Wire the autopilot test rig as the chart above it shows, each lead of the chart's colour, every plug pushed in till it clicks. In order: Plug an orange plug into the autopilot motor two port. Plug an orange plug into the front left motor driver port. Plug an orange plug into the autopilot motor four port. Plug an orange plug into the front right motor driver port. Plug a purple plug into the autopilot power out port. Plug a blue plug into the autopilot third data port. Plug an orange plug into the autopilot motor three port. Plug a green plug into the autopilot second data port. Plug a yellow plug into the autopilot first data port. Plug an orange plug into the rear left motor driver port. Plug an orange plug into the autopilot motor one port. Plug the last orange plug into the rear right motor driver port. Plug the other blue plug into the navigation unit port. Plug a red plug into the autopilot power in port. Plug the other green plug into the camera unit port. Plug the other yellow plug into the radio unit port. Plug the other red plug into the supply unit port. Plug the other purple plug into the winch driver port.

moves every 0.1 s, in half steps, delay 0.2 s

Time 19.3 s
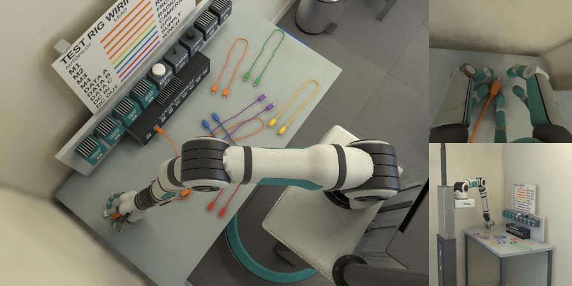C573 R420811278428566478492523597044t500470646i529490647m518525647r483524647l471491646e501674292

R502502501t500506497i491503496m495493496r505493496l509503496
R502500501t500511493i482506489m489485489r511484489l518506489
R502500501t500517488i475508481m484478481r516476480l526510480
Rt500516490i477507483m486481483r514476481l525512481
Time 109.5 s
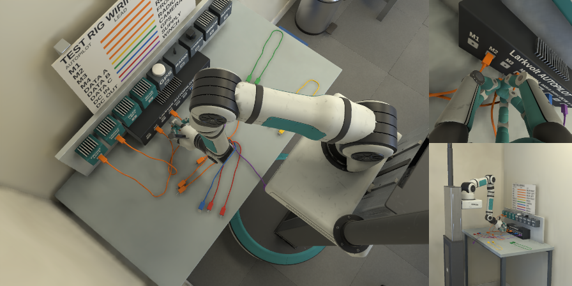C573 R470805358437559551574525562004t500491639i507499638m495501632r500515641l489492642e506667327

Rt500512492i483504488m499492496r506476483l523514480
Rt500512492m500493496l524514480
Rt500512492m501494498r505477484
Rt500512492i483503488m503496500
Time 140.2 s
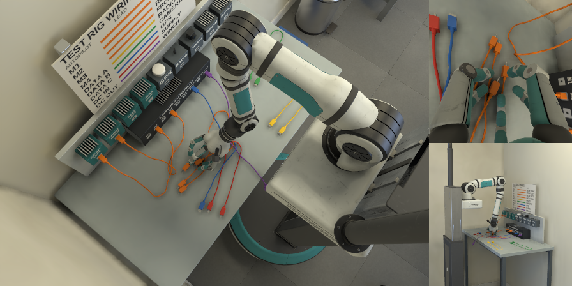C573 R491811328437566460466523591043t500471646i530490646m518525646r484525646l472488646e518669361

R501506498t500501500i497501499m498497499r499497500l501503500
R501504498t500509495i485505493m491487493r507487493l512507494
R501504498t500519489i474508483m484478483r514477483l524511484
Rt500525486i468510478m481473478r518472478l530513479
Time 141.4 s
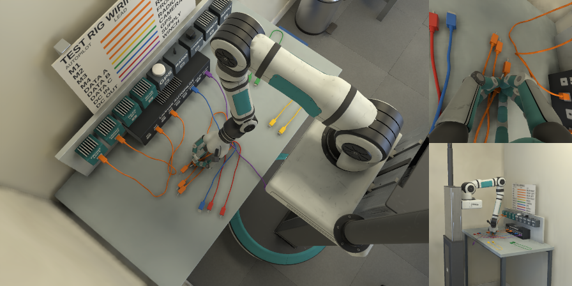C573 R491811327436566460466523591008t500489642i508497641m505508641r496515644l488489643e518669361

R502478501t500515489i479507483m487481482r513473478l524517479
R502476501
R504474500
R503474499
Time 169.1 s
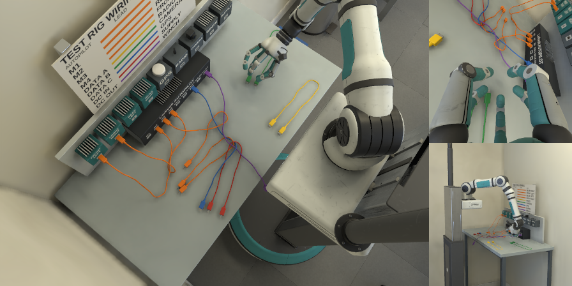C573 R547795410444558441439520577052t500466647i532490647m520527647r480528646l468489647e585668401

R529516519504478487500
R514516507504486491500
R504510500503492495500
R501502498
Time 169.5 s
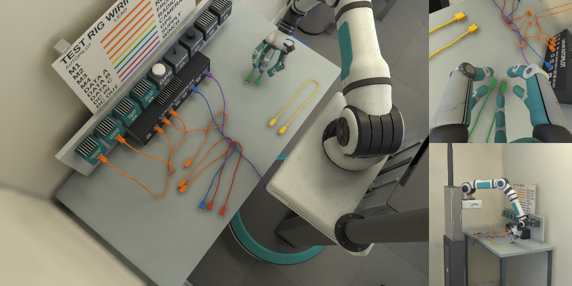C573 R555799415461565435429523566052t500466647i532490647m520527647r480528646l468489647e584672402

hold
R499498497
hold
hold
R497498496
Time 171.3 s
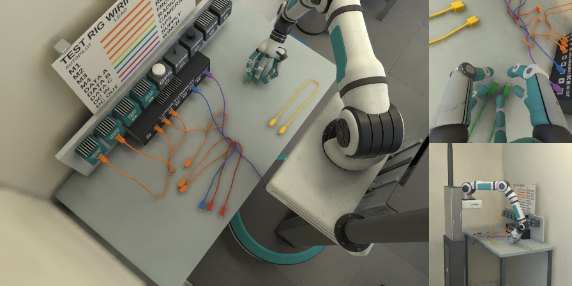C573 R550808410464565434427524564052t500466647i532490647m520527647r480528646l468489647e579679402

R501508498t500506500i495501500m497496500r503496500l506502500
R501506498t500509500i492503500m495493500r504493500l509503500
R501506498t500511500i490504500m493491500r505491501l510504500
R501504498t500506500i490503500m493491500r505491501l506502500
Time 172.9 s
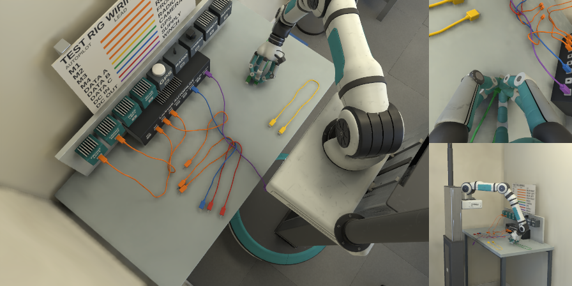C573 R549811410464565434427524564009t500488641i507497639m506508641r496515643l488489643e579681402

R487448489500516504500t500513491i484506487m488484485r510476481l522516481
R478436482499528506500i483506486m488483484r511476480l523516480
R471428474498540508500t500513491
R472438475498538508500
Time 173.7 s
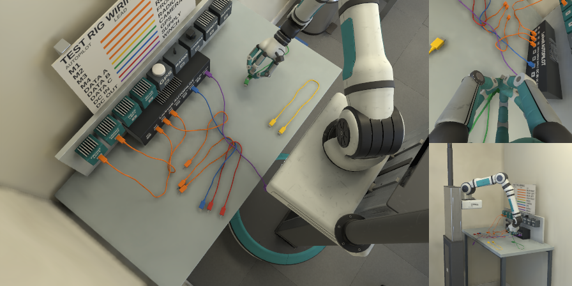C573 R542792406442562447447521582007t500489641i506497638m505507639r498515642l490491642e583660399

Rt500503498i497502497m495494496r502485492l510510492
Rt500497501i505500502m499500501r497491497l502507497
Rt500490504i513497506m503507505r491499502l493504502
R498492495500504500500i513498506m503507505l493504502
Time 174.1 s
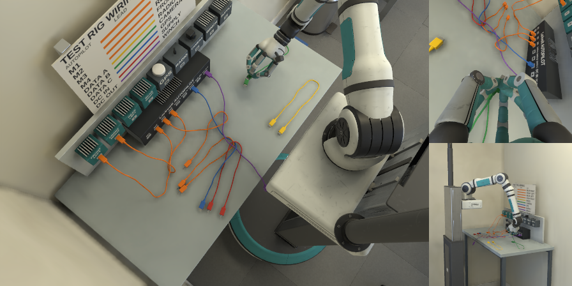C573 R542792406441561447447520582009t500488641i507497639m505507640r496516643l488491643e583660399

R493480492499512502500
R479454479497530505500t500507497i492503496m495493495r505488493l511507494
R462430465496548507500t500517490i477507484m487481484r514477483l525510483
R451420455495554506500t500521486i471509478m484477478r517473476l530512476
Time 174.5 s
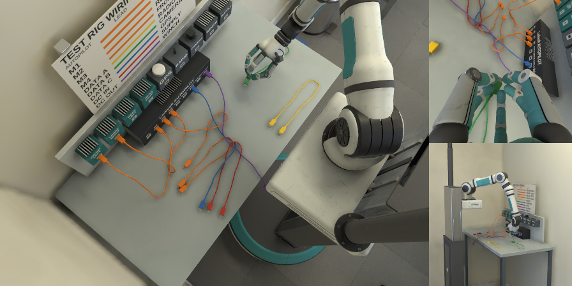C573 R539787404435560453456521588019t500481644i518495644m507513644r490517645l482493645e584654397

R444422452495554506500t500514490i480507484m489484484r512475479l524514479
R440434454495552506500t500506496i490503493m501497499r505480487l515512488
R440448459496548503500t500499501i500499501m510508511r495491498l508509494
R439464465498544499500t500493504i508497505m515517517r489499504l500505499
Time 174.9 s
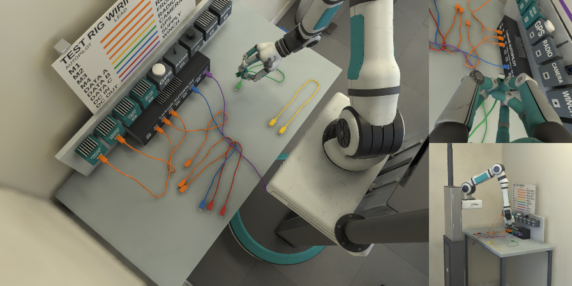C573 R526771395419556482494523597004t500491639i506500637m492495626r503511638l489493642e580636387

R442482469498542495500t500489506i513495508m517520518r485504506l494502502
R445500470497538492500i511496506r487503505
R446514473497536492500t500499501i501499501m506508506r496495499l504503498
R445532475497536492500t500512493i484505490m493490492r509483489l519508488
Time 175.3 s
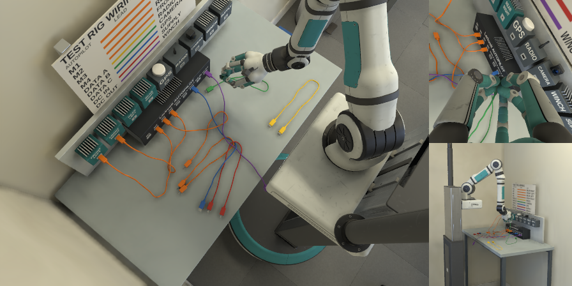C573 R513767389420559507526524594017t500481644i517496644m506510642r492517645l482493645e567628378

R445550475496536494500t500521486i472508479m484478480r516473478l530511477
R447570476496538498500t500518488l527513477
R451586478497540501500t500510494i486506489m492488490r509476483l519512484
R457598478501540503500t500502499i495501497m505500504r500484492l511510492
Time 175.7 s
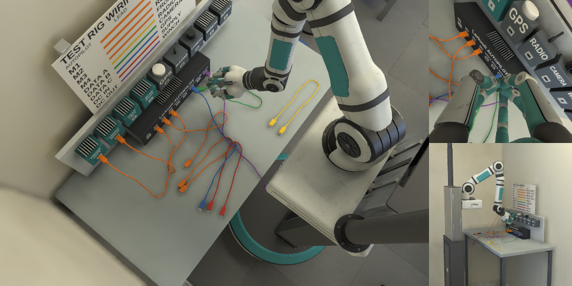C573 R501778384427563526551525582004t500490639i507499638m495501632r501515641l490492642e544637372

R462602481504536504500m508506510r497488495l513509491
R467590490506530505500t500510493i485503489m503498503r503480486l523512480
R470572501506522505500i484504488m503498502
R471544512504514504500
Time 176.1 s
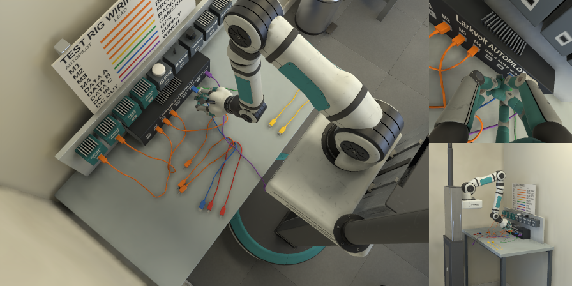C573 R492799381435561546570525566004t500490640i507500638m493497629r503512639l488493643e521660361

R473518518504506502500
R483504512502502501500i485503488m504499502l524512479
hold
hold
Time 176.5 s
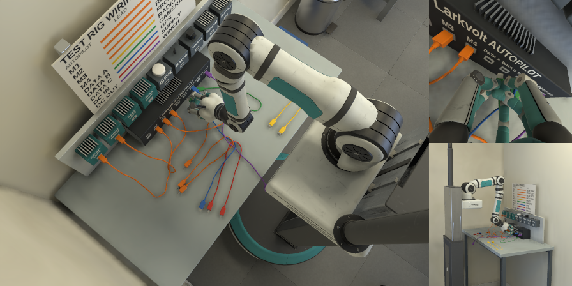C573 R487805384437558551574525562003t500491639i506500638m492496628r503511639l488493643e516667358

Rt500505497i491501494m507503507r499486492l518509486
Rt500500501i499499500m511509511r494492498l510507493
Rt500494504i507497505m515514515r489499503l502504498
R504498502t500489505i512495507m518519516r486504505l496502501
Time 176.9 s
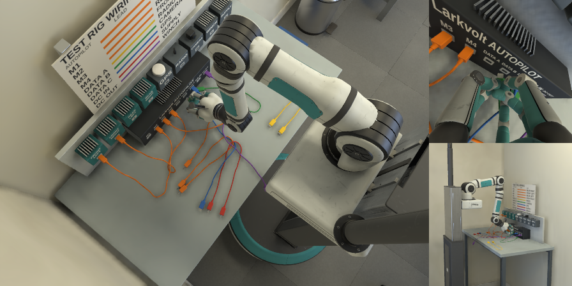C573 R487805384437558551574525562004t500490640i506500638m493497629r503512639l488493643e516667358

R505498503t500491504
R505498503t500499501i501499501m508509507r498498500l501501500
Rt500496502i504498503m505506505r496504503l495498503
Rt500500502i500500502m501500503r499501503l499499503
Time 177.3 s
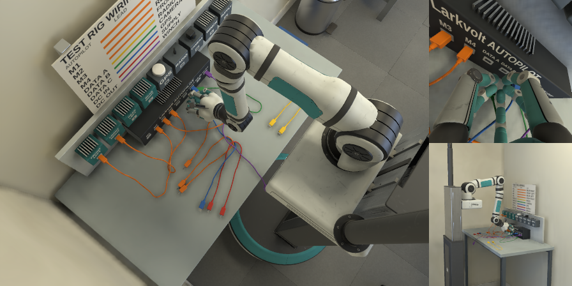C573 R487805385437558551574525562020t500481645i517496645m509513644r490515644l485495644e517667358

Rt500502502i499499502r500500503l500500503
Ri496500501m498497501r502497501l503501501
Rt500505500m498497500r503495500
Rt500506497i491503495m494492495r505492495l509503495
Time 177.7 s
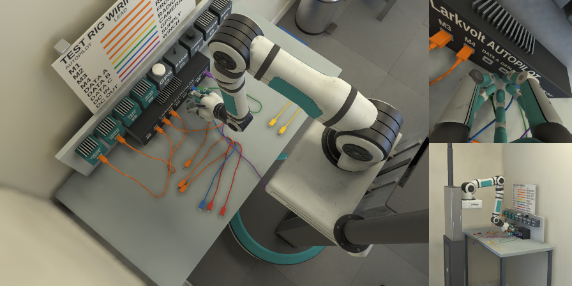C573 R487805385437558551574525562019t500483647i516495647m510514647r489515647l485495647e517667358

R509492496t500502497i496502496m497496496r503496496l504501496
R518486491t500495499i504499499m502503499r498503499l496499499
R521484488t500490502i511497502m507510502r494509502l488496502
R521486490t500491502i511497503r494509503
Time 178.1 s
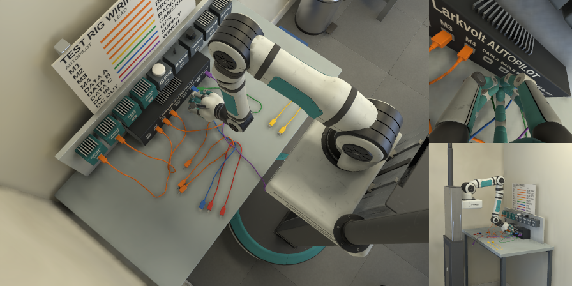C573 R489804384437558551574525562011t500485644i512496644m507510644r492511644l489496644e517666358

R521490493500498500500
R521492493500496500500r498503501l496499501
R521494495500494500500t500499500r499501500
R522494496498490499500
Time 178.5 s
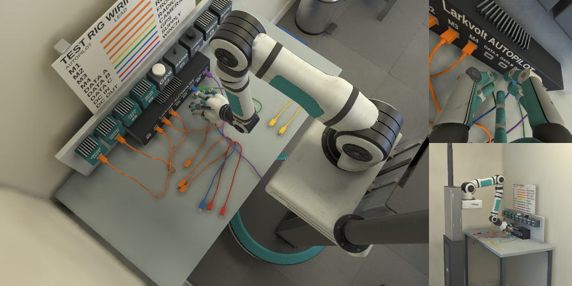C573 R493802381436559550573525563030t500477646i522493647m513519646r486519647l478493646e518665359

R523494498499486497500
R523494498499484497500
R523494498499482497500
R523494498499478497500
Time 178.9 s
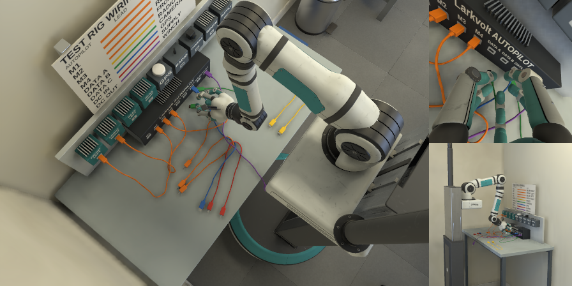C573 R497801380433560544567524570031t500476646i523493647m514519646r486519647l477493646e523664366

R524496501497474496500
R523498503497472496500
R522496505497470496500
R524496505497468496500
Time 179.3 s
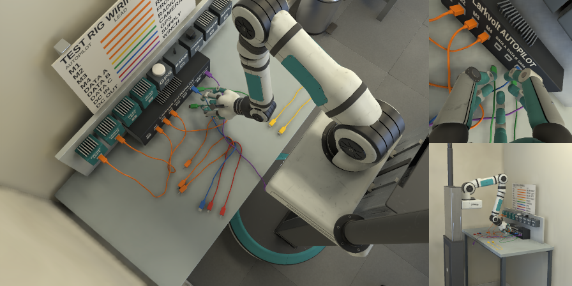C573 R502800380428562530554523581031t500476646i523493647m514519646r486519647l477493646e533662376

R523496507497466496500
R523498507497466496500
R515498505497478496500
R505498503499492497500
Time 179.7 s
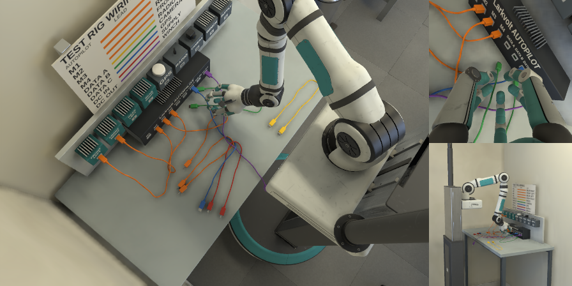C573 R506800381425565511533523592031t500476646i523493647m514519646r486519647l477493646e546659386

hold
R501498498
R503498499
hold
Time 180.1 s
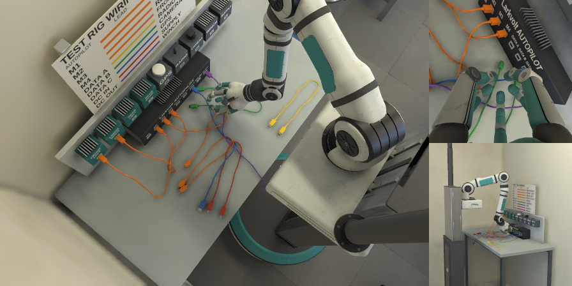C573 R507800381425566508530523593031t500476646i523493647m514519646r486519647l477493646e548658386

hold
hold
R502498496
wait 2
R502500501
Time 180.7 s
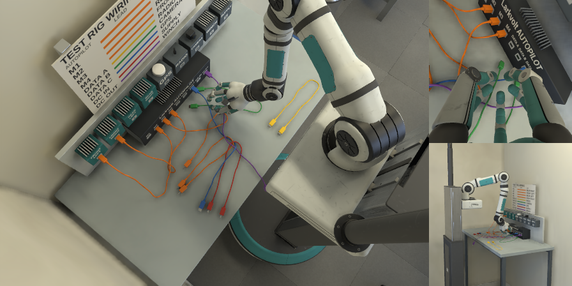C573 R507800381425566508530523593031t500476646i523493647m514519646r486519647l477493646e548658386

R501506503500498500500
R502520505500492500500
R502528505500492500500
R500528504500494500500
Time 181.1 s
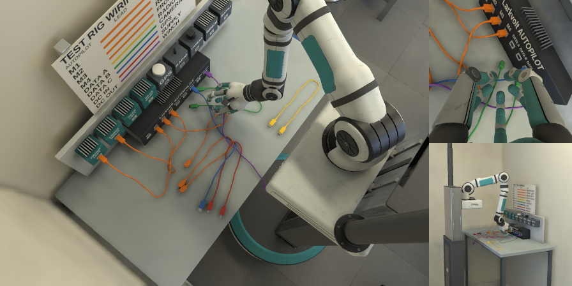C573 R507802381425566506527523593031t500476646i523493647m514519646r486519647l477493646e548660387

R499524502
R500520500
R500514500
hold
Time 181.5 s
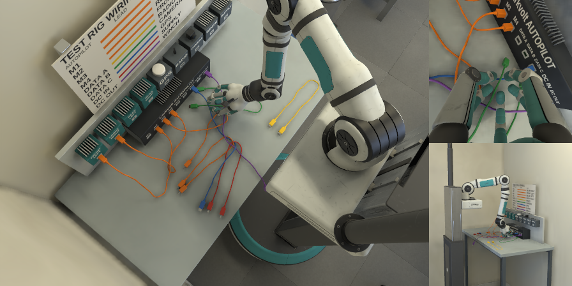C573 R506808382425566504525523594031t500476646i523493647m514519646r486519647l477493646e548665389

hold
Rt500501500i498500500m500499500r501499500l501500500
R503500499t500505500i495501500m498496500r503496500l504501500
Ri494502500l505501500
Rt500505500i494502499m497496500r503496500l505502500
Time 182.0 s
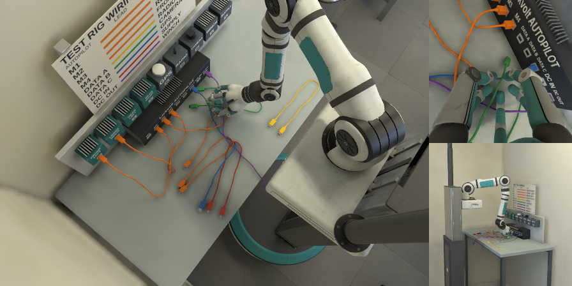C573 R506809382425566504525523594031t500476646i522493647m514519646r486519647l477493647e548667389

Rt500505500i494502499m497496500r503496500l505502500
Rt500505500m497496500r503496500l505502500
Rt500502499i497501498m498498498r502497498l503501498
Rt500508495i488504493m492490493r508489493l513504493
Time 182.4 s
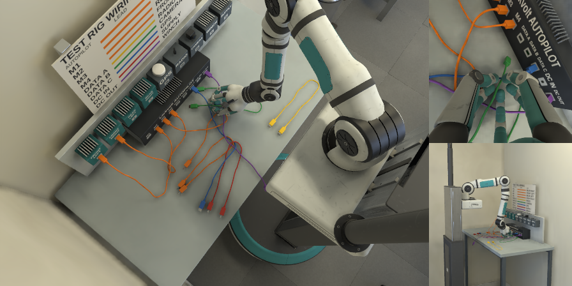C573 R507809382425566504525523594019t500483647i515495646m511514647r490514647l483494647e548667389

Rt500500499i501500500m499500500r500499500l501500500
R503500499t500505498i494502497m496494497r504494497l507502497
R505502498t500510495i488504492m492488492r508488491l513505491
R505502498t500515492i480506487m488483486r513483486l520507486
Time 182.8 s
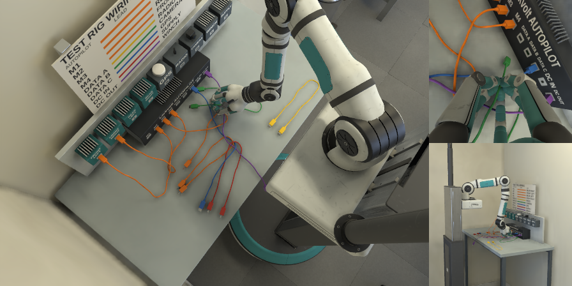C573 R507809382425566504525523594009t500487645i511496644m507510645r493510645l488496645e548667389

R504502500t500512493i484505489m490486488r510486488l517506488
R504502500t500509495i487505491m491489491r508488491l514505491
R505500498t500506497i490504494m494492494r506491494l510504494
R503492495500504500500t500504498i494502496m496495496r504494496l507503496
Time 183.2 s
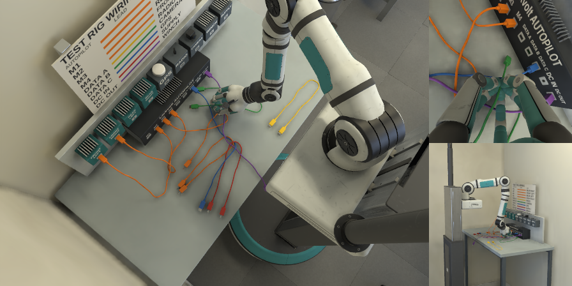C573 R507810382425566504525523594003t500490644i508497643m506508643r495508643l491496643e549668390

R503484490500510500500i494502496m496494496l507503496
R501482485500514500500i494502496m496494496r504494496l507503496
R499488484499514502500t500497502i505499503m503504503r497503503l496499503
Rt500500501i501500501m500500501r500499500l500501500
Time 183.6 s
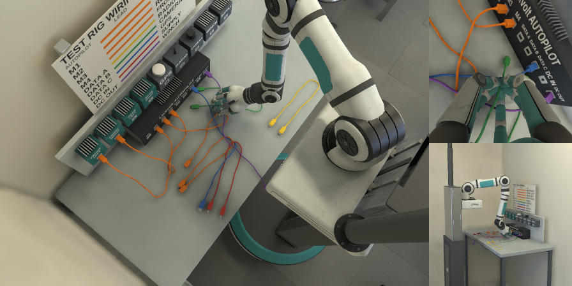C573 R508808381425566507530523593005t500489644i509497643m506508644r495508644l490496644e546666388

R502498496t500497502i504499503m502502503r497503503l496499503
Rr498502501
Rr498503502l497499502
Rr499501501
